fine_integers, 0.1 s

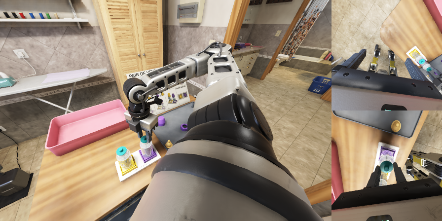R 283 -289 144, 0 0 -100, -100 4 0, 35. L 401 43 304, 0 0 -100, 0 -100 0, 110. Base. Head -63 39. Camera 79 -76 506, 36 -70 -62, -89 -45 0
28287,-28932,14449,21710,-22682,-58,3517,40098,4318,30436,31408,25,20,11000,0,0,0,-10990,6740

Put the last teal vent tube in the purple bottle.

27853,-29391,16588,19514,-24609,-48,4019,40110,4310,30443,31410,25,18,11000,0,-1,2,-10981,6742
